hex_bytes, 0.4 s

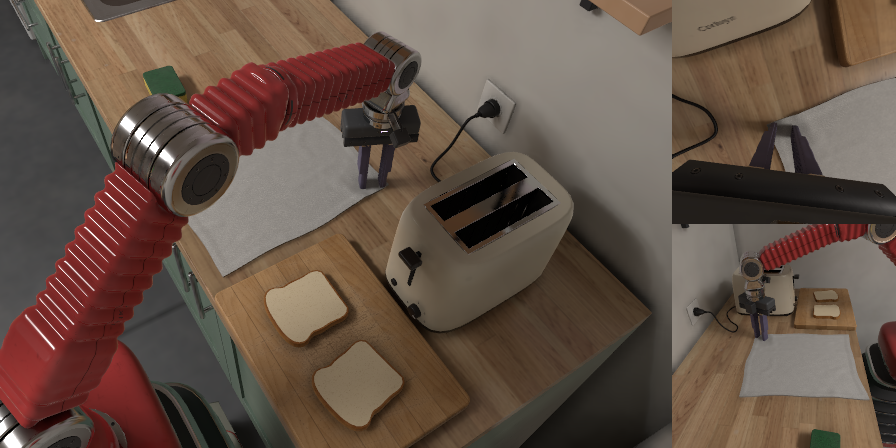R 115 876 753, 1 100 0, -99 1 -13, 26. Camera 891, 4 80 59, 100 -5 0

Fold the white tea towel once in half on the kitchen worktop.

8058008017F47F37FEEF8
